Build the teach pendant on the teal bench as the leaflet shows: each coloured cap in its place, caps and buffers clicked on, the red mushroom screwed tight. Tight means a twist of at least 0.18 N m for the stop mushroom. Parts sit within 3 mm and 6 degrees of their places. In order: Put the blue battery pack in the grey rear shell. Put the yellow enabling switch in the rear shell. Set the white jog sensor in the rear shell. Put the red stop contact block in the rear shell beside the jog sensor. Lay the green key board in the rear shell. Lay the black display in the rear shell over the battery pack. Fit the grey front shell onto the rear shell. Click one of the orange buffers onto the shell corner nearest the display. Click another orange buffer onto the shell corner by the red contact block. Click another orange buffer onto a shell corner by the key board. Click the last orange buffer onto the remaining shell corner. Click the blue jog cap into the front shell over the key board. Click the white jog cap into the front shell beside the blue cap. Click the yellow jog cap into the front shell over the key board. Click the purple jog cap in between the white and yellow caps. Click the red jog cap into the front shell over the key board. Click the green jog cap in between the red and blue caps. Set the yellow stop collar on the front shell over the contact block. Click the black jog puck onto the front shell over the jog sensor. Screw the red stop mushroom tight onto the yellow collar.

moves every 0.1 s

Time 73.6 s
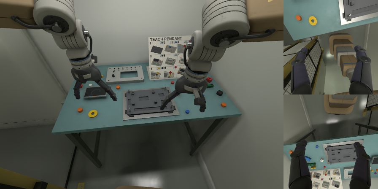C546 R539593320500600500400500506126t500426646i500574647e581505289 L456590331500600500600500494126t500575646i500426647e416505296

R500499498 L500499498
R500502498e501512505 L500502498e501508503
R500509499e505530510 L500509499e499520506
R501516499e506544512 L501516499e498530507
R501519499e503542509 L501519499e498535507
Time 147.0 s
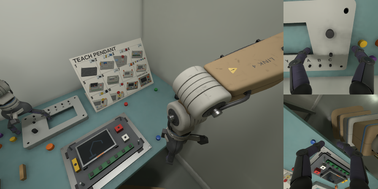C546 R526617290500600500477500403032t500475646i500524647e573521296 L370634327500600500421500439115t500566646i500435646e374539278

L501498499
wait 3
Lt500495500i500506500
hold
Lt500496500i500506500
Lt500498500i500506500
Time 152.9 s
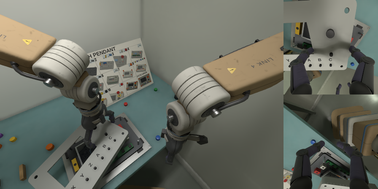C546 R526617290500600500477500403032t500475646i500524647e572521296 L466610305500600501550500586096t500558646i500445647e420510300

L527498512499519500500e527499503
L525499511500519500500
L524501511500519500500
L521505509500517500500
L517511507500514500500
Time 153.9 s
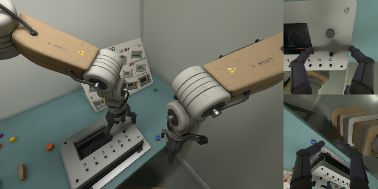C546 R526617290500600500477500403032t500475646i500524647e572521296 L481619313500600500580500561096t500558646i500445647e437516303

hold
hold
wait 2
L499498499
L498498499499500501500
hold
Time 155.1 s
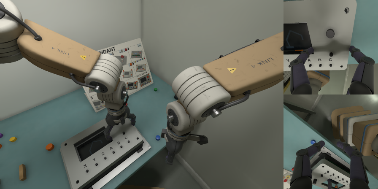C546 R526617290500600500477500403032t500475646i500524647e572521296 L480623312500600500579500561096t500558646i500445647e437519304

L500509498
L500507498
L500506498
L500505499
L500505499
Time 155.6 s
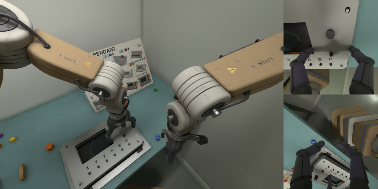C546 R526617290500600500477500403032t500475646i500524647e572521296 L480627312500600500579500561096t500558646i500445647e438522305

hold
hold
hold
L500499499500500500500t500484501i500524500
Lt500499500i500500501
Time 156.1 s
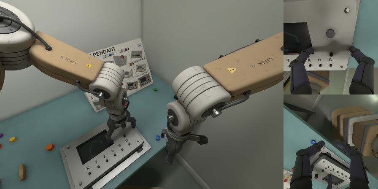C546 R526617290500600500477500403032t500475646i500524647e572521296 L480628312500600500579500561097t500559646i500445647e438523305

Lt500502500i500498500
Lt500504500i500496500
Lt500509500i500491500
Lt500507500
Lt500503500
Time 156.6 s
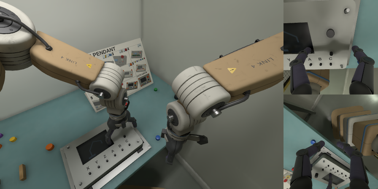C546 R526617290500600500477500403032t500475646i500524647e572521296 L480628312500600500579500561116t500568646i500435647e438523305

Lt500499500
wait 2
L499493499
L498484498
L491477497
L478474496
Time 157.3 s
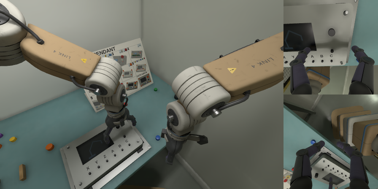C546 R526617290500600500477500403032t500475646i500524647e572521296 L478623312500600500579500561115t500566646i500434647e435519304

L464478495e466480493
L453488494e458485492
L448498493e453497493
L447502492e448508492
L446504492e443516489
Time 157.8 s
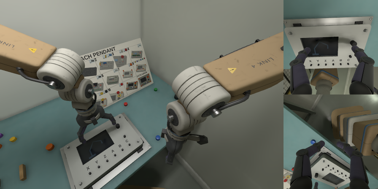C546 R526617290500600500477500403032t500475646i500524647e572521296 L455618309500600500579500561115t500566646i500434647e412514300

L446505492e442519484
L446505492e446521479
L446505492500501501500e448519473
L446504492e451521468
L447504492
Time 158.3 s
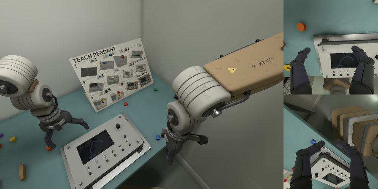C546 R526617290500600500477500403032t500475646i500524647e572521297 L425621306501600500580499561115t500566646i500434647e383525286

L447504493
L448504493
L456503493
L467502494
L482501497
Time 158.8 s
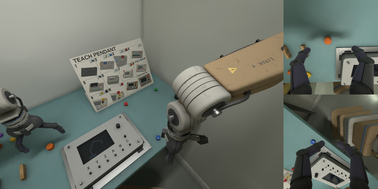C546 R526617291500600500477500403032t500475646i500524647e573521297 L401624302501600500579499561115t500566646i500434647e368532268

L492500498
hold
L501498499
hold
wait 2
L502498500
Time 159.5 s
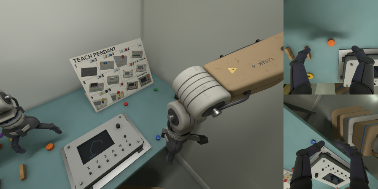C546 R526617291500600500477500403032t500475646i500524647e573521297 L399624302500600500580500561115t500566646i500434647e367533266

hold
L502498499
hold
L501498499
Lt500494500i500505500
L501499499t500488500i500511500
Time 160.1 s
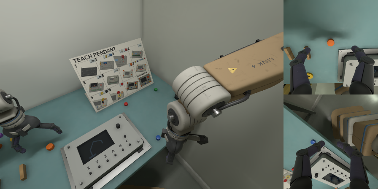C546 R526617291500600500477500403032t500475646i500524647e573521297 L399624302500600500579500561113t500565646i500435647e367533266

L501501499t500489500i500511500
L501502499t500492500i500511500
L501503498t500496500i500511500
L501503498t500496500i500511500
L501504498t500494500i500511500
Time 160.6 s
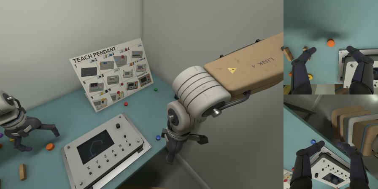C546 R526617291500600500477500403032t500475646i500524647e573521297 L399626302500600500579500561082t500552646i500453647e367533267

L501505499t500492500i500511500
L501506499t500492500i500512500
L501506498t500492500i500512500
L501506498t500493500i500505500
L501506498t500489500i500505500
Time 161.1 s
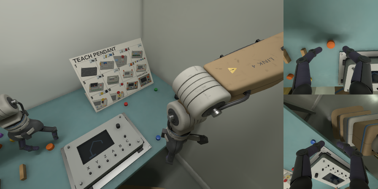C546 R526617291500600500477500403032t500475646i500524647e573521297 L399630302500600500579500561054t500540646i500469647e367535268

L501505499t500492500i500501500
L501504499t500494499i500513497e501506502
L501503499t500496500i500502500e500507501
L501502498t500493499i500510498e501506501
L501501499t500498500i500496501e500504501
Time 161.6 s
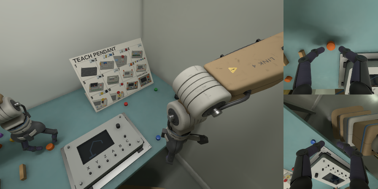C546 R526617291500600500477500403032t500475646i500524647e573521297 L399633302500600500580500561036t500529646i500476646e367537268

L501501499
L501500499
L501504499
L501507499
L501508498
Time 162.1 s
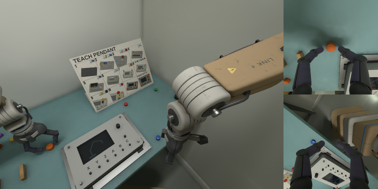C546 R526617291500600500477500403032t500475646i500524647e573521297 L399636302500600500579500561039t500529646i500473647e368539269

L501506498
L501503499
hold
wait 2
Lt500496500i500505500
hold
